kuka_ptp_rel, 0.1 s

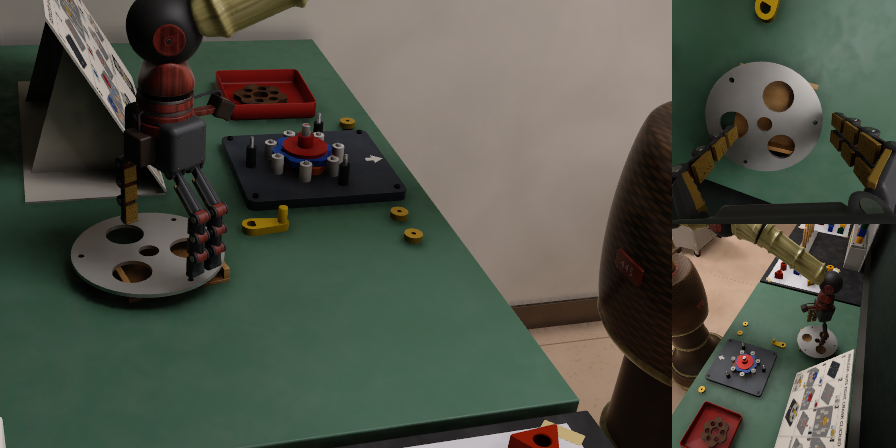R joints 4 63 13 39 0 65 -32, 855 -52 48, 0 0 -100, -47 88 0, 132. Torso joints 255. Camera 1029 952 693, -31 -80 -51, -95 31 9

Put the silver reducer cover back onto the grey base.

PTP_REL {A1 0.01, A2 0.57, A3 0.03, A4 -0.30, A5 0.00, A6 -0.31, A7 -0.01}
